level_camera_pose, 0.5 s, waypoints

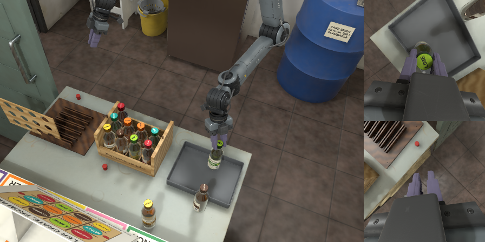R -329 1009 1167, -34 92 -21, -52 0 85, 15. L 214 1107 722, 13 94 -31, -92 0 -39, 29. Base. Camera 2134, 5 80 60, 100 -6 0
R418752542466592479448500585015 L553777430513594469408500461029 B500500500

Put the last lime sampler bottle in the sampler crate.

L549756432507594466402500478018
